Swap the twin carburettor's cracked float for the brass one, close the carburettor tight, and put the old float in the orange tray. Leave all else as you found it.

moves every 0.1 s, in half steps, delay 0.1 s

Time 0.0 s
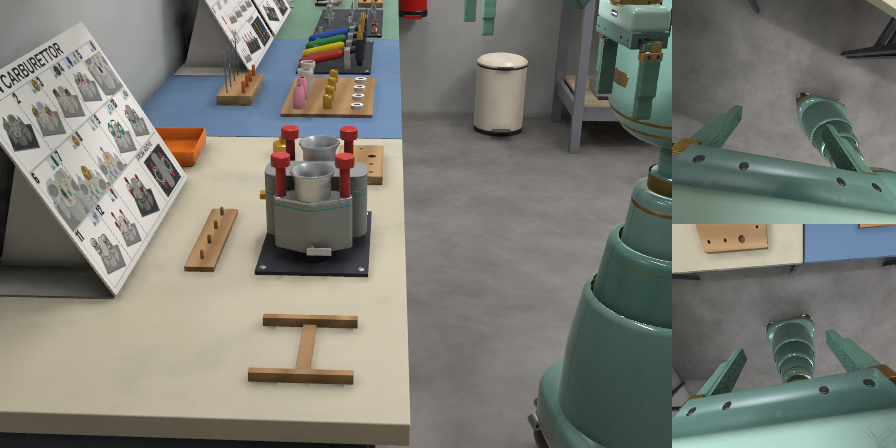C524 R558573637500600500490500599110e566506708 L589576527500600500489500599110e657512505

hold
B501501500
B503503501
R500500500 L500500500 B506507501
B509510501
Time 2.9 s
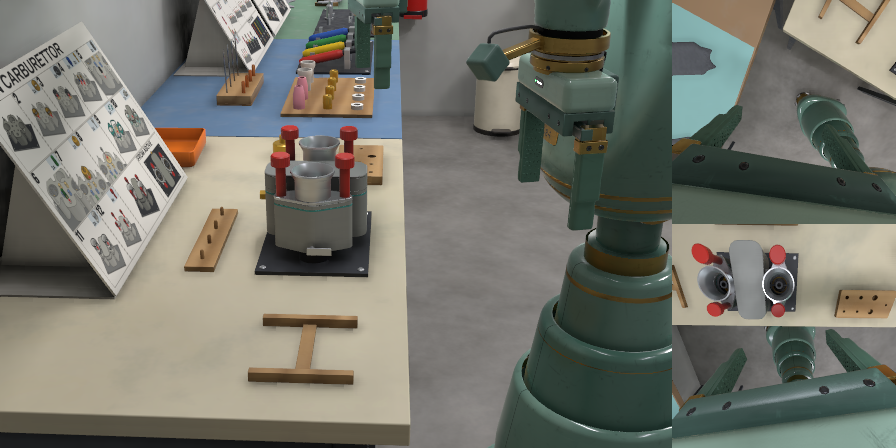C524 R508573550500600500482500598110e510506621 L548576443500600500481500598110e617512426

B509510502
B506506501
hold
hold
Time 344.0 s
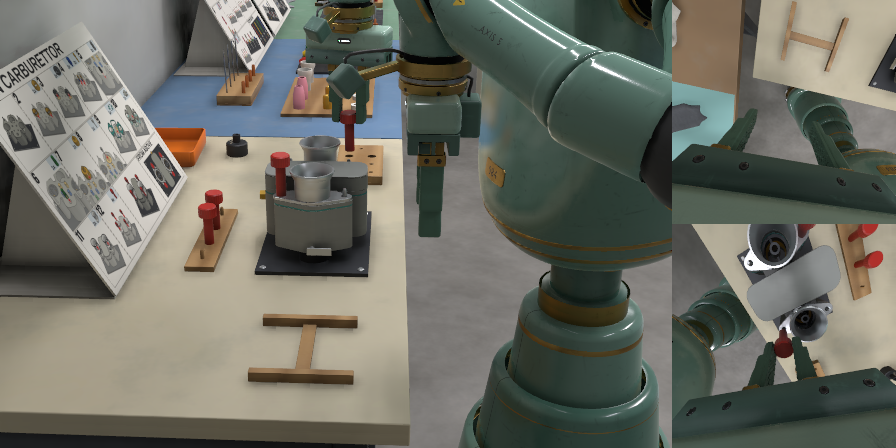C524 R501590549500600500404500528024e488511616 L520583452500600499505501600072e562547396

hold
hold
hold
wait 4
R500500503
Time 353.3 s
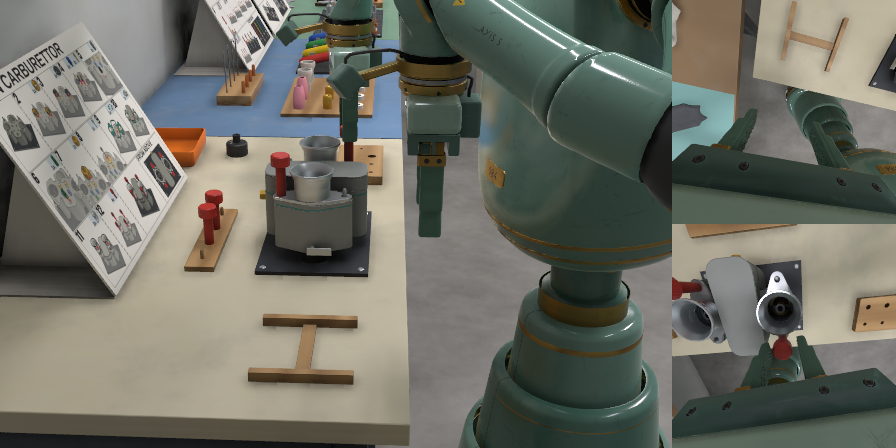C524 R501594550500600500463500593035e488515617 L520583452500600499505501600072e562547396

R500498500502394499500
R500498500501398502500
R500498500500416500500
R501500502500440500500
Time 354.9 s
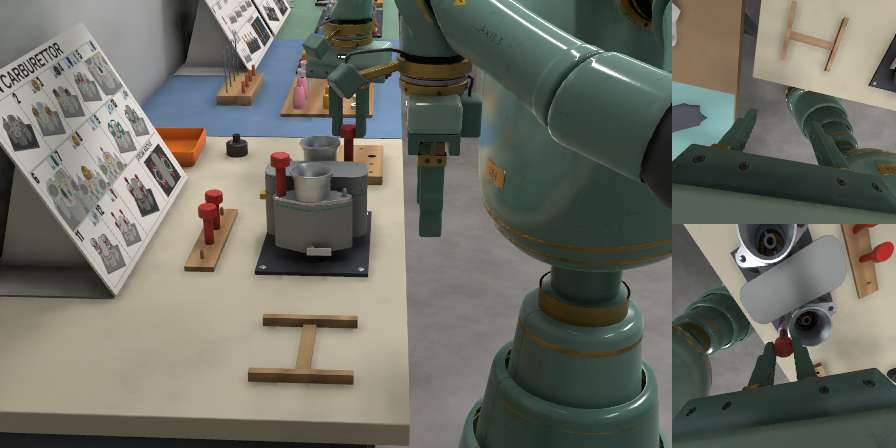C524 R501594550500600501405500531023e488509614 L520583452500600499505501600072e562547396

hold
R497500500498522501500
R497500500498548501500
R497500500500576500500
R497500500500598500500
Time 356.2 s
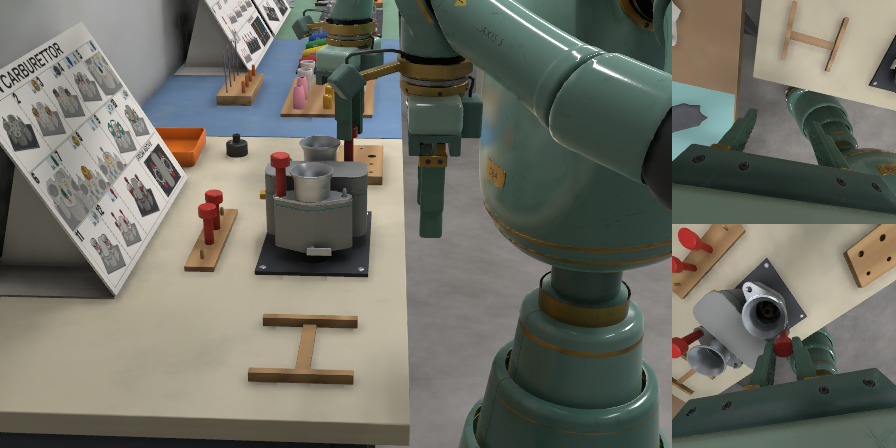C524 R502594549501600500563500578023e488523619 L520583452500600499505500600072e562547396

R495502504501608502500
R496500505500610500500e504520505
R496500505500610500500
R499500506501608502500
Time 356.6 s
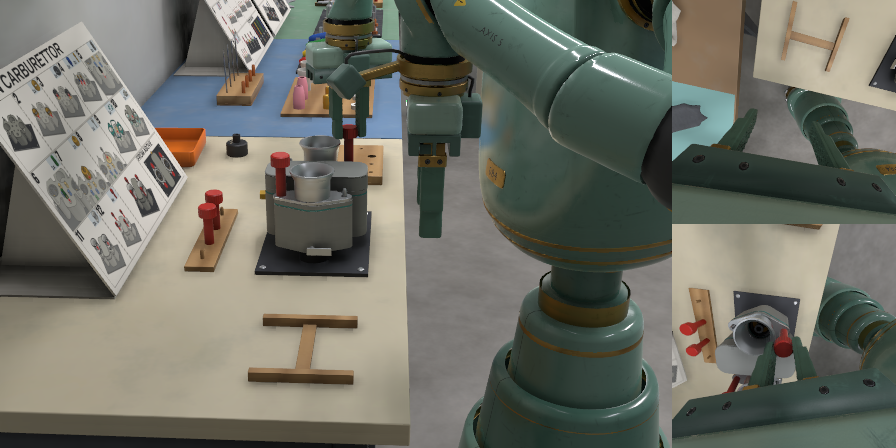C524 R501594549500600499600500498023e488528620 L520583452500600499505500600072e562547396

R499502506503608500500
R499502506502608499500
R501502504500608500500
R501502504500608500500
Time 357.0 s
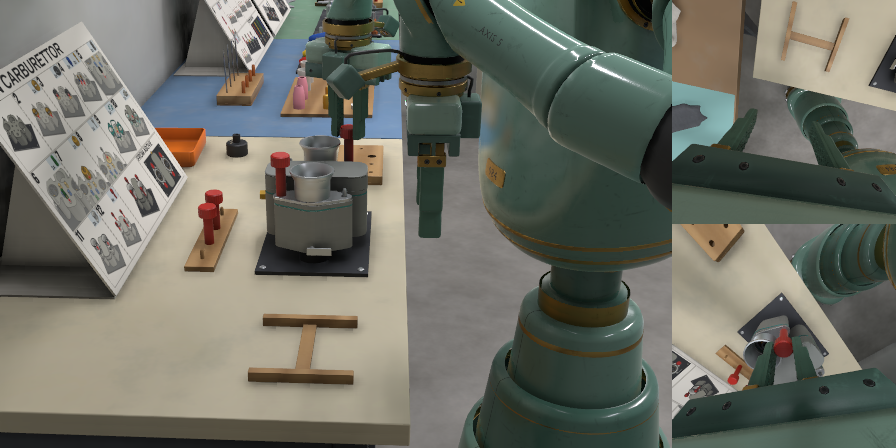C524 R501594549500600499575500434023e489534621 L520583452500600499505501600072e562547396

R502502506502610499500
R502502506502610499500
R504500505500608500500
R502500503500608500500
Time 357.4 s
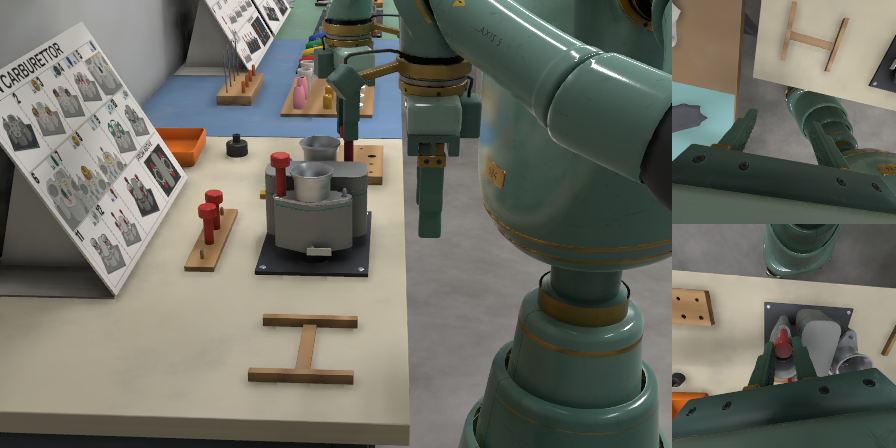C524 R501594549499600500494500400023e490540621 L520584452500600499506501600072e562547396

R502500503499608498500
R504500502499608498500
R503500500499608498500
R503500500499608498500
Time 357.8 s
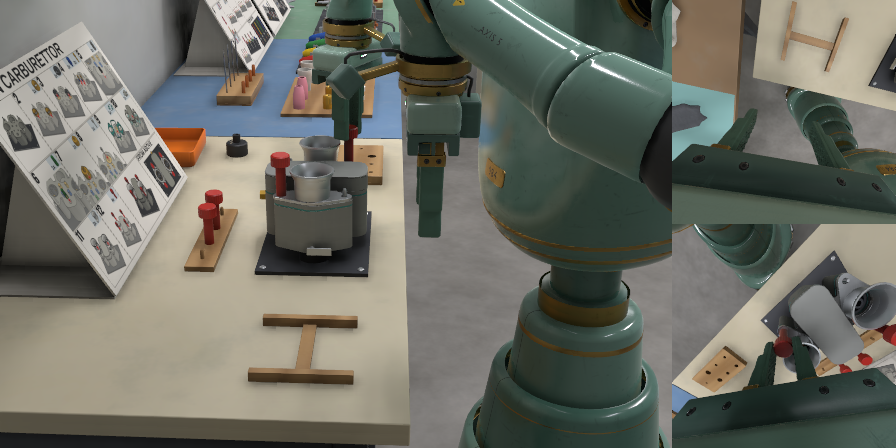C524 R501594550499600500430500428023e491547621 L520583452500600499506501600072e562547396

R502500499500608500500
R502500499500606500500
R500500497499606498500
R499500498499602498500
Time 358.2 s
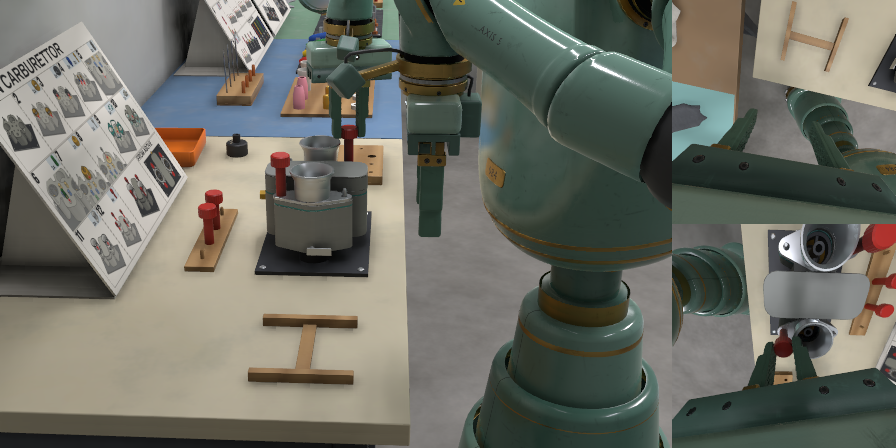C524 R501594550500600501400500501023e493554620 L520583452500600499506501600072e562547396

R499500498498584501500
R499500498498562501500
R499502498498532501500
R499502498498510501500
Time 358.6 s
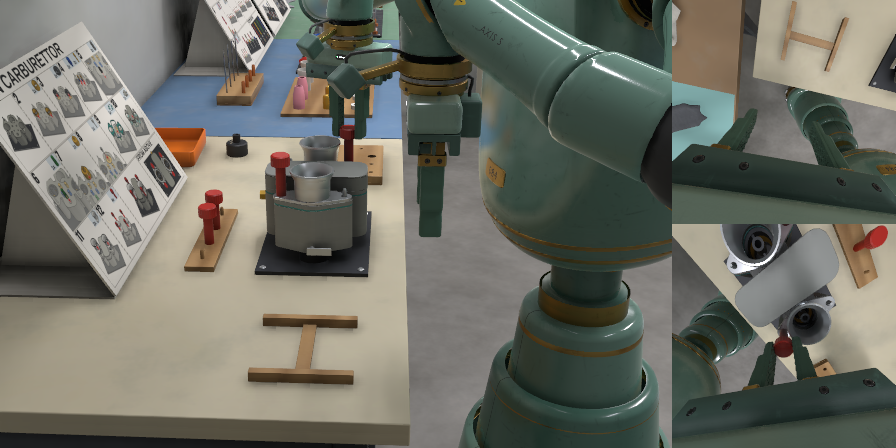C524 R501594550500600501412500547023e494558619 L520583452500600499505501600072e562547396

hold
hold
R499500498500498500514
R499500498500498500513
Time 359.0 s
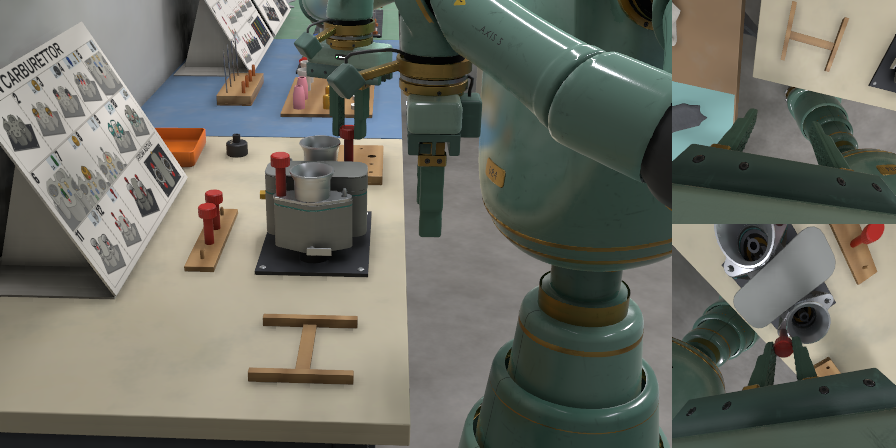C524 R501594550500600501412500547026e494558619 L520583452500600499505501600072e562547396

hold
R500500500
R500500500498488501500
R500500500500466500500
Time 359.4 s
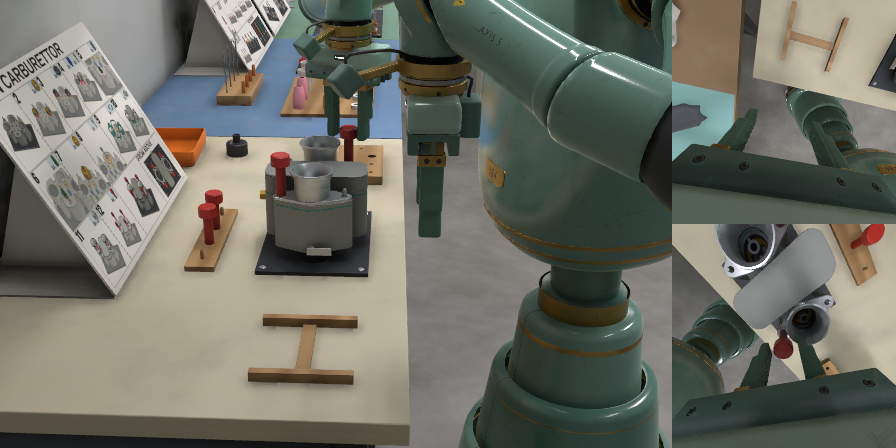C524 R501594550500600500409500540036e494558619 L520583452500600499506501600072e562547396

R501498502500440500500
R501498502500414500500
R501498502500398500500
R500500500500394500500
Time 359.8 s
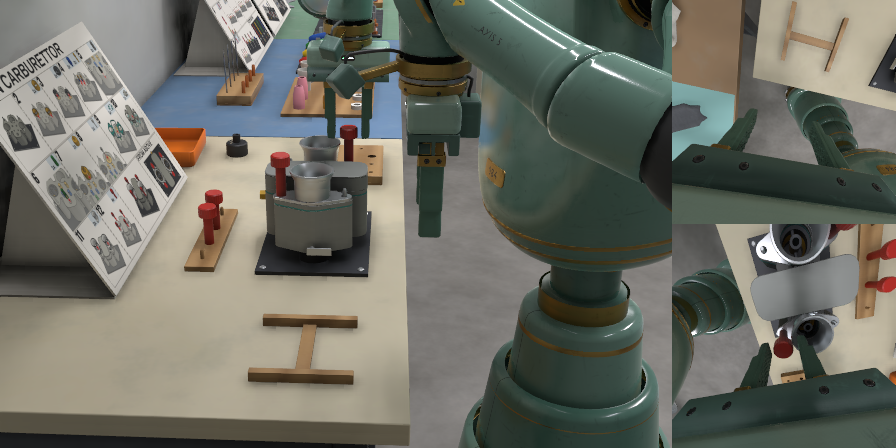C524 R501594550500600501403500475036e493553620 L520583452500600499505501600072e562547396

R500500500500394500500
R500498500500394500500
R501498502500394500500
R501498502500394500500
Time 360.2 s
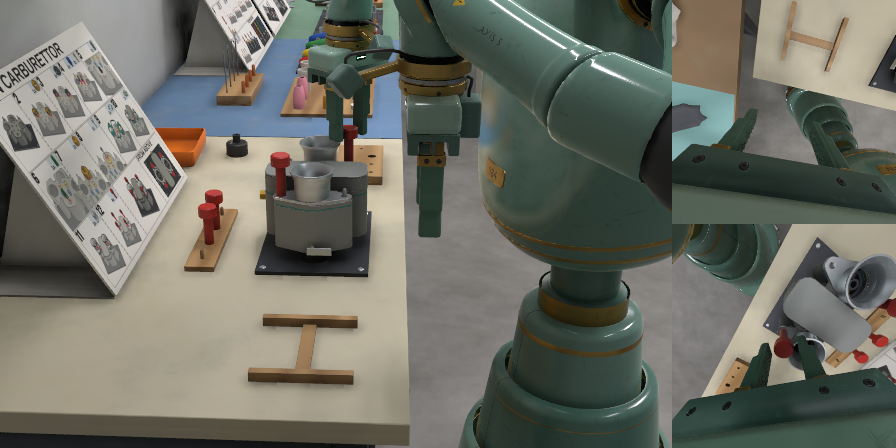C524 R501594550499600500442500418036e491545621 L520583452500600499505501600072e562547396

R501498502500394500500
R500500500500394500500
R500500500500394500500
R500498500500394500500
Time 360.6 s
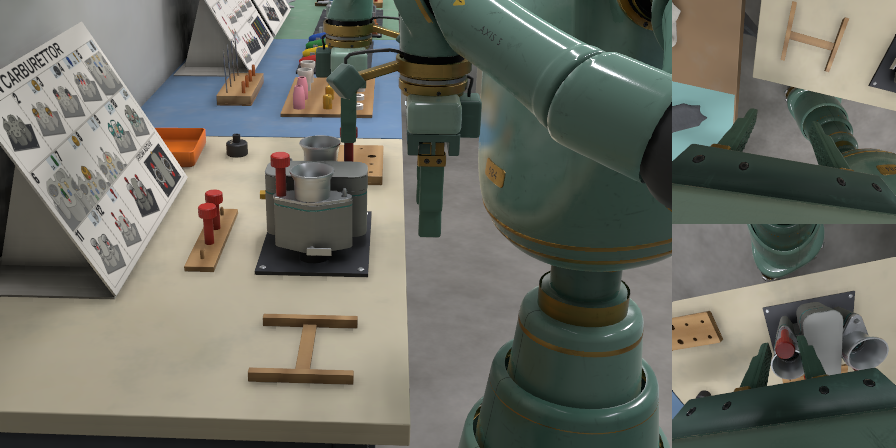C524 R501595550499600500519500402036e489539621 L520583452500600499505501600072e562547396

R502498499500394500500
R502498499500394500500
R500498500500394500500
R500500500500394500500
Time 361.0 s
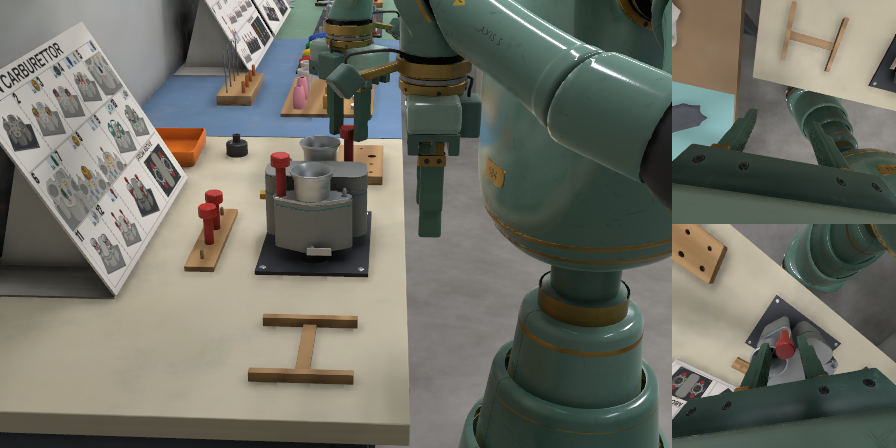C524 R501594550499600500584500446036e489532621 L520583452500600499505501600072e562547396

R500500500500394500500
R500498500500394500500
R500498500500394500500
R502498499502394499500
